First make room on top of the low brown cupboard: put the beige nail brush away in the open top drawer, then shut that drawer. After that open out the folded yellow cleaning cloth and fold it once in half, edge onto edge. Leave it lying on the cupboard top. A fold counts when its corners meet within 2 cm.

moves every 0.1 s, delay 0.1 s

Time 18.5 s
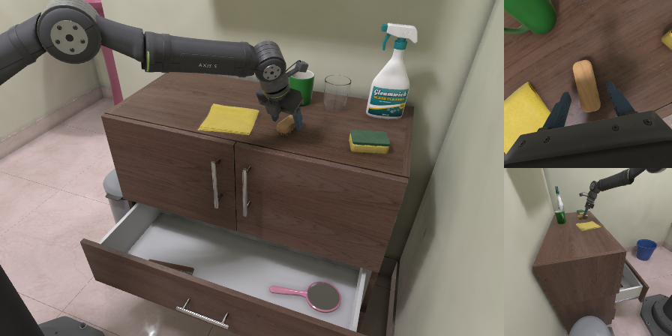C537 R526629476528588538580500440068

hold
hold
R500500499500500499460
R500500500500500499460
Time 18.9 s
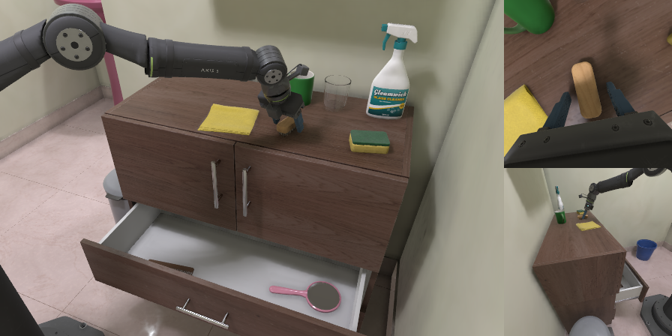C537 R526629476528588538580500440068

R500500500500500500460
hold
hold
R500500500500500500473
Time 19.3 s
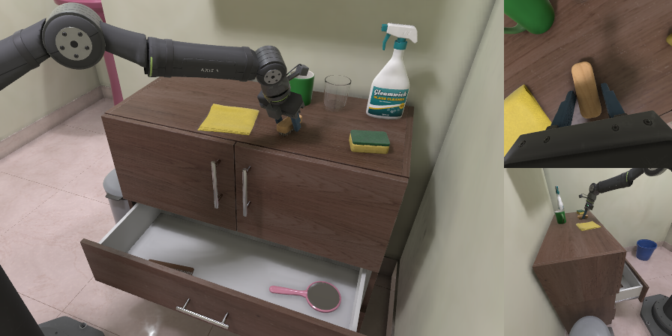C537 R526629476528588538580500440035

hold
hold
R499498499
R498487494
R496474489
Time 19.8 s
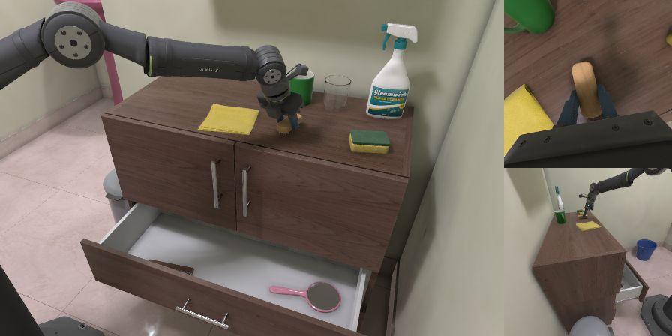C537 R526627475528588538580500440035

R495468487
R495470488
R497482492
hold
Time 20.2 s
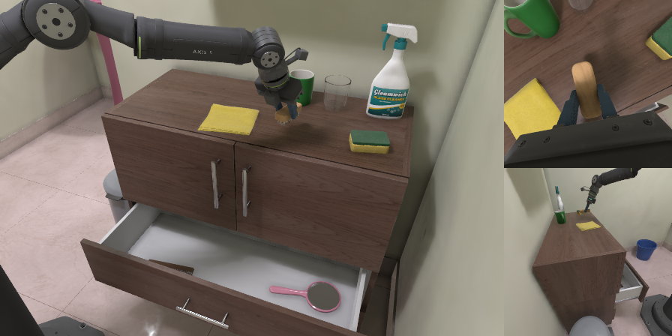C537 R524616470529588538580500440035

R499500500
hold
hold
R479500495502504501500
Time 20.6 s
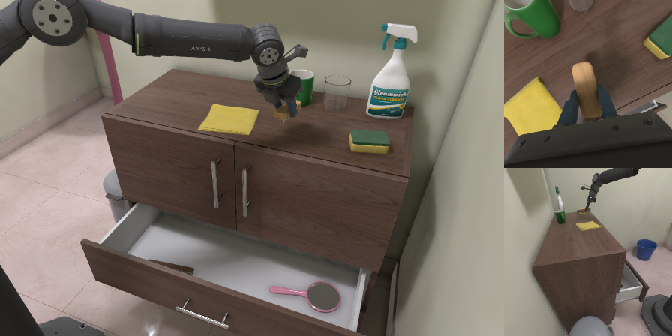C537 R524616470528588538580500440035

R458500490503507503500
R449498488503508503500
R447501488503508504500
R448499488503508504500
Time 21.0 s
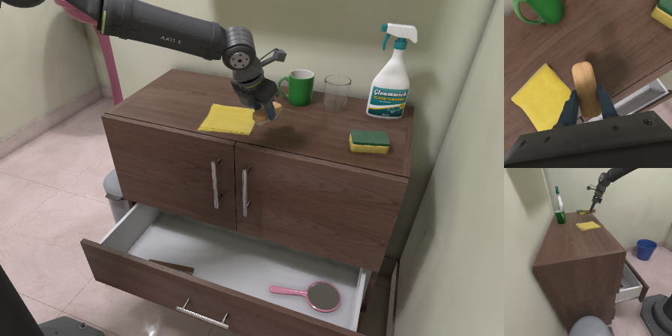C537 R504616466530587539573506432035

R448500488502509504500
R449500488502509503500
R449500488502508503500
R449500488502508503500
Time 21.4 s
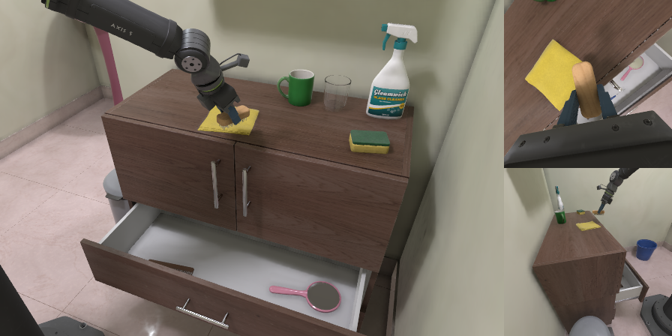C537 R482616460531587538563511423035

R448501488502509503500
R451507489501509503500
R453515489501509503500
R459528490500510503500
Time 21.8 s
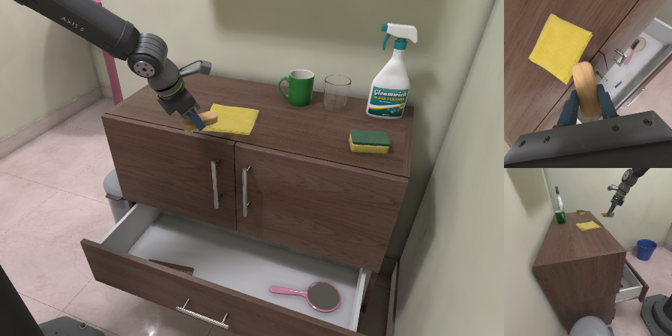C537 R460619456533588536551515415035

R468538492498510502500
R481547496497510501500
R491551498497509500500
R498552499496507499500
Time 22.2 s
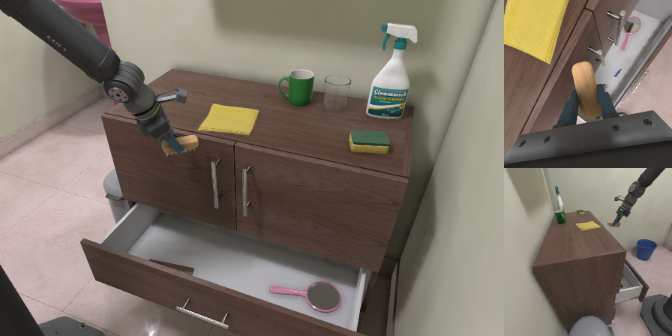C537 R451638454536589528538513408035

R500553499495507499500
R501552500496507499500
R501553500496507498500
R501551500496507497500
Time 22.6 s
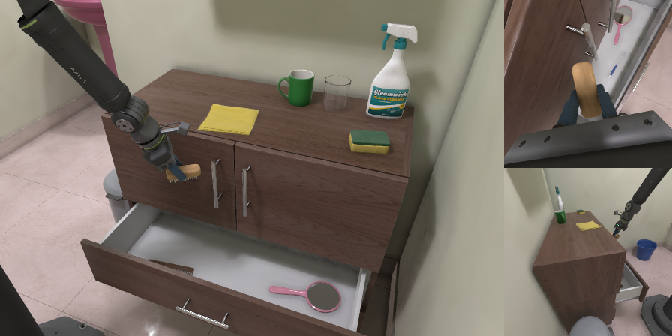C537 R451661453540590518528507404035

R501552500496507498500
R501551500496507498500
R501552500496506497500
R501552500497506497500
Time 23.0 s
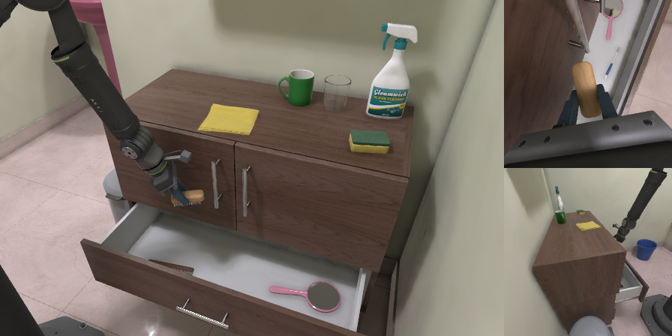C537 R451684453544589508519500402035

R501552500498507498500
R501551501498507498500
R502552501498506497500
R503551500498505497500
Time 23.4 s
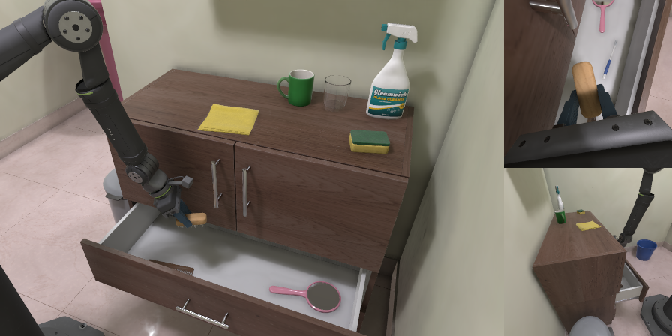C537 R452706453548588501509496400035

R506552500499504498500
R511550500500503499500
R516548499501502500500
R522548498
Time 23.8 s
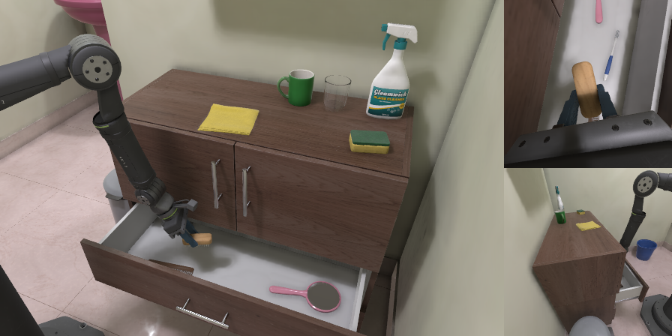C537 R457729453549587497503495400035

R526545498502499501500
R524541498504498501500
R519539499504498501500
R511535500502499501500
